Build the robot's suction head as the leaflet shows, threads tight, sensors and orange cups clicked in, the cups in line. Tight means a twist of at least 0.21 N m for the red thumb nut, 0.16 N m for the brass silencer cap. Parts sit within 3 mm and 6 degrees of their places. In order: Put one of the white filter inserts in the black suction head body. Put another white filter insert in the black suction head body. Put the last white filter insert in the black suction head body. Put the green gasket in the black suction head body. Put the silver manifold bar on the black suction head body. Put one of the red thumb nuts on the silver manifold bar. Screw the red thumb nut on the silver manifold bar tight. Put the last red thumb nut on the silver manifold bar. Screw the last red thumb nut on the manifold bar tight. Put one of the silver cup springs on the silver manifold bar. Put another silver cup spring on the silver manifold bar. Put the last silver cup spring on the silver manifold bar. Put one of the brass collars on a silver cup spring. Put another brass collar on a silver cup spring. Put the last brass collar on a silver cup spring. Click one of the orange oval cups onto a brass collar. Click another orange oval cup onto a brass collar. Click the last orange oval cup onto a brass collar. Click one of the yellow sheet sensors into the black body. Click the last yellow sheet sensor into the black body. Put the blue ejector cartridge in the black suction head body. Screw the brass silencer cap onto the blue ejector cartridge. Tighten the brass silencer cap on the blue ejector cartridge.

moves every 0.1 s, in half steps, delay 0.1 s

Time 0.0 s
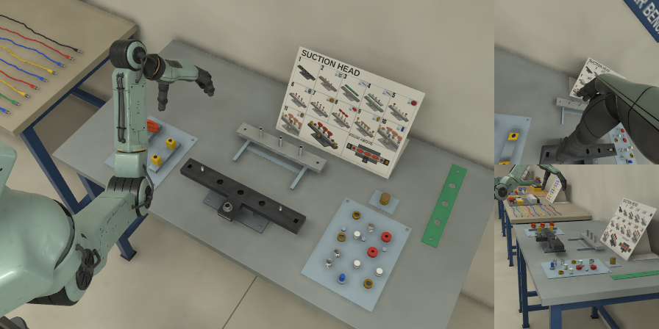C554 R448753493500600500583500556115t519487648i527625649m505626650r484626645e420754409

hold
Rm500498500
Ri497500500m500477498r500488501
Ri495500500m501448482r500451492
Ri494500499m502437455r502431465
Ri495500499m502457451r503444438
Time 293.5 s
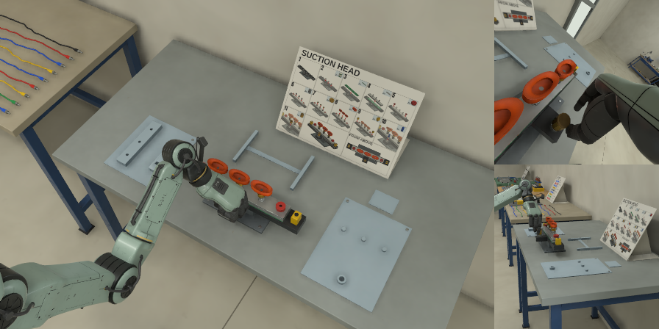C554 R480805429500600500591500459020t517528648i520582650m508552590r486549580e412776366

R499498536t505500501
R512498532t508502501
R523498525t510505500
R527500522t509508499
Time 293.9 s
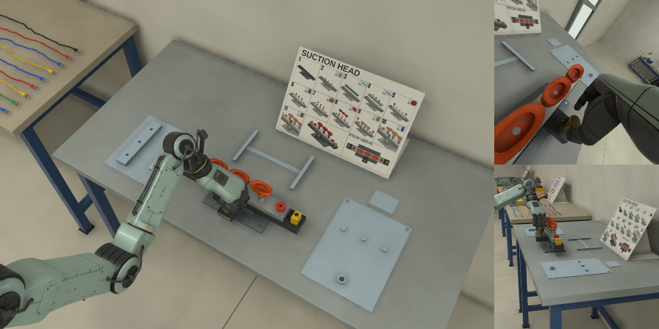C554 R481805436500600499592500460028t516521649i520584650m508552590r486549580e413773370

R517500524t506511499
R469500532t502509499
R430498537t498501500
R444498513t496498500
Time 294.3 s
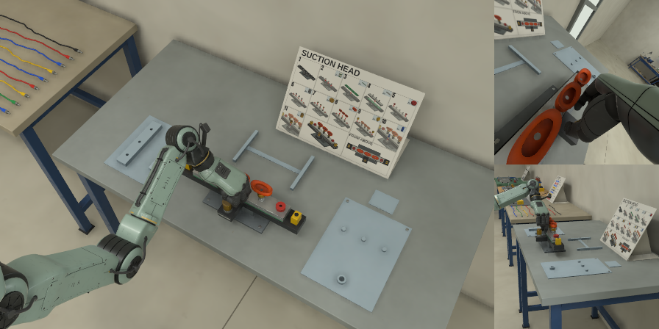C554 R477805443500600500591500459017t523532648i520584650m508552590r486549580e412770376

R478500481t496497500
R498500467
R501502462i498500500
R487502464
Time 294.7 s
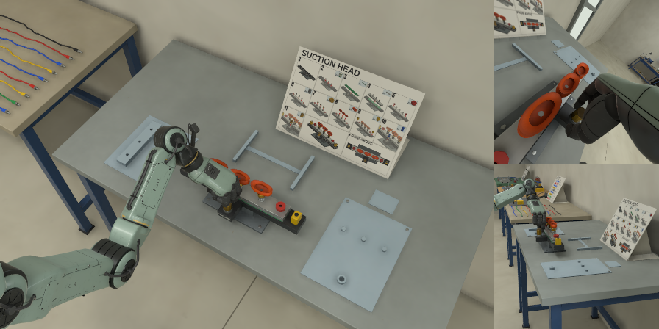C554 R475805439501600500592500460022t520529648i521588650m508552590r486549580e410773371

R473500472i498495499
R471500478i499493499
R478502481i500491499
R507502481i500492499
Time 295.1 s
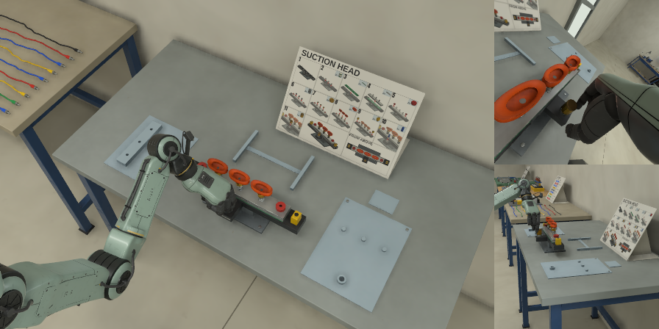C554 R470805433501600500591500459021t519529648i519586650m508552589r486549580e408776368

R535500480
R530500488i500501500
Ri500502500
Ri500502500
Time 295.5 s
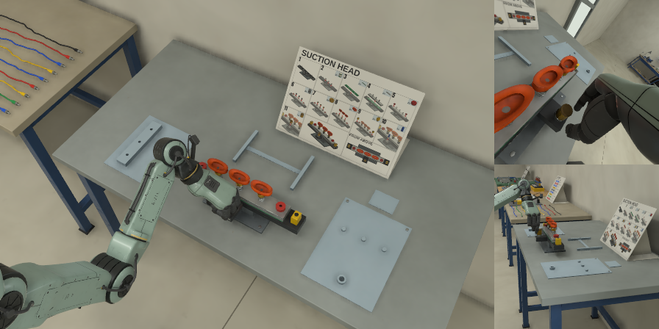C554 R475805430500600500591500459019t519529648i520582650m508552589r486549580e409776366

hold
R504500499
R522500487
R537500481
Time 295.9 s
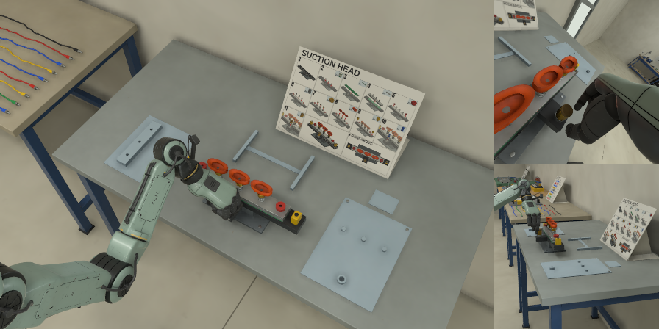C554 R476805430500600500591500459020t519529648i520583650m508552590r486549580e410776365

R531500498
R513498522
R502498533
R501498534
